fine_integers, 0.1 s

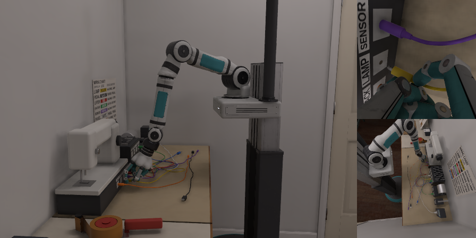R 584 219 33, 44 7 -90, -66 71 -26, 22, tips 0 24 113, 7 -4 131, -16 -18 82, -6 6 131, -28 -8 147. Base. Camera 384 1657 561, -1 -99 -15, -100 1 0
58428,21873,3333,-10468,24774,-1440,2194,0,2423,11316,731,-354,13097,-1583,-1811,8196,-630,590,13087,-2784,-823,14716,0,0,0

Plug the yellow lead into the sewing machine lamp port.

59121,21768,3213,-10639,24984,-1698,1810,0,2831,10675,108,-15,12578,-1285,-1662,9320,-101,197,12566,-2846,-755,14739,4,11,4
